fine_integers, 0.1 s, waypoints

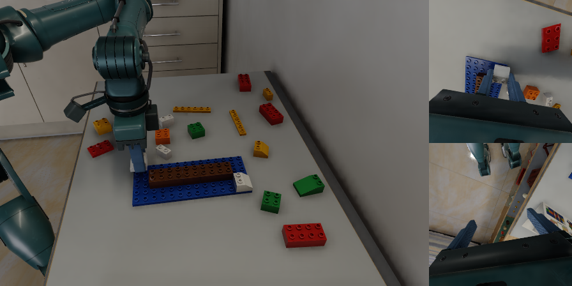R 351 -34 285, 0 0 -100, 0 100 0, 110. L 287 369 49, 0 0 -100, -83 55 0, 30. Base. Camera 691 183 463, -54 52 -66, 68 73 2
35077,-3387,28550,12,31414,12,11000,28733,36941,4941,14853,-27649,32,3039,0,0,0

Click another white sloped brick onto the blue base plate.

35087,-3386,28543,13,31415,11,11000,28730,36887,4743,14860,-27652,35,2138,-4,-14,3
